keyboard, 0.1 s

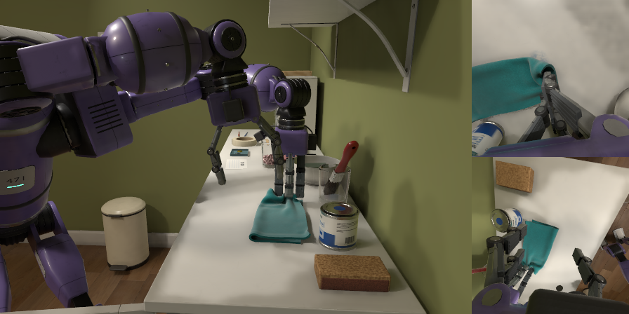R 25 202 651, 20 98 -1, -98 20 7, 100. L 134 313 844, 0 100 0, 16 0 99, 0. Camera 348, 0 25 97, 100 1 0

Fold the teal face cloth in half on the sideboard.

L> w1 z28
